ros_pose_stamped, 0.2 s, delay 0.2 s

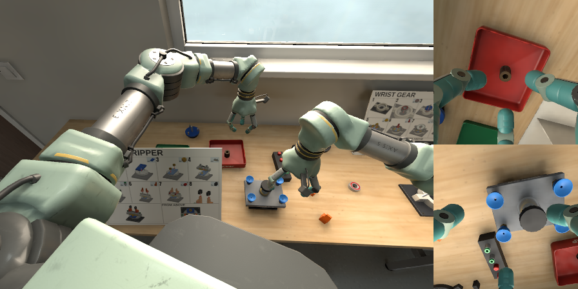R 423 -80 1047, 0 0 -100, 38 92 0, 89, tips 0 -53 146, 45 26 146, -45 27 147. L 627 123 1030, 0 0 -100, -35 -94 0, 44, tips 0 30 147, 26 -15 147, -26 -15 147. Base. Head 21 49. Camera 101 29 1522, 61 24 -75, 36 -93 0
right_pose: {position: {x: 0.4235, y: -0.0803, z: 1.0468}, orientation: {x: 0.194, y: 0.981, z: 0.002, w: 0.000}}
right_gripper: {position: 0.0890}
right_thumb: {thumb_x: 0.0000, thumb_y: -0.0529, thumb_z: 0.1461}
right_index: {index_x: 0.0453, index_y: 0.0259, index_z: 0.1465}
right_middle: {middle_x: -0.0453, middle_y: 0.0265, middle_z: 0.1466}
left_pose: {position: {x: 0.6271, y: 0.1229, z: 1.0301}, orientation: {x: 0.984, y: -0.177, z: 0.001, w: 0.001}}
left_gripper: {position: 0.0441}
left_thumb: {thumb_x: 0.0000, thumb_y: 0.0302, thumb_z: 0.1467}
left_index: {index_x: 0.0260, index_y: -0.0150, index_z: 0.1467}
left_middle: {middle_x: -0.0259, middle_y: -0.0149, middle_z: 0.1466}
base: {forward: 0.0000, left: 0.0000, turn_left: 0.000}
head: {pan: 0.369, tilt: 0.849}

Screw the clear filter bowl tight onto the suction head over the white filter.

right_pose: {position: {x: 0.4007, y: -0.1479, z: 1.0595}, orientation: {x: 0.194, y: 0.981, z: 0.001, w: 0.000}}
right_gripper: {position: 0.0899}
right_thumb: {thumb_x: 0.0000, thumb_y: -0.0533, thumb_z: 0.1459}
right_index: {index_x: 0.0462, index_y: 0.0260, index_z: 0.1463}
right_middle: {middle_x: -0.0458, middle_y: 0.0272, middle_z: 0.1462}
left_pose: {position: {x: 0.6269, y: 0.1213, z: 1.0304}, orientation: {x: 0.984, y: -0.177, z: 0.001, w: 0.000}}
left_gripper: {position: 0.0442}
left_thumb: {thumb_x: 0.0000, thumb_y: 0.0306, thumb_z: 0.1466}
left_index: {index_x: 0.0259, index_y: -0.0148, index_z: 0.1467}
left_middle: {middle_x: -0.0259, middle_y: -0.0150, middle_z: 0.1466}
